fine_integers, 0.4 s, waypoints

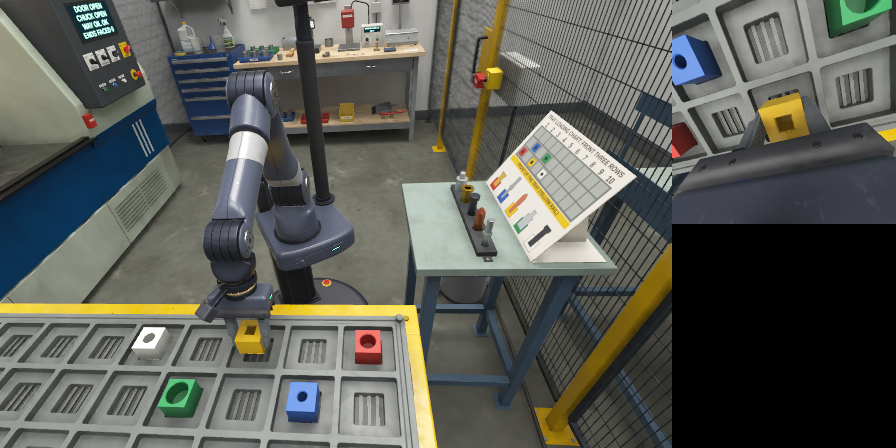R 508 -252 107, 18 -10 -98, -50 -86 0, 50. Base. Camera 945 -230 678, -73 31 -61, 44 89 -8
50757,-25176,10665,29647,-8032,3154,4962,0,0,0

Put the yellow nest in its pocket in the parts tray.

50601,-25067,7774,29655,-8044,3227,3991,13,-12,1
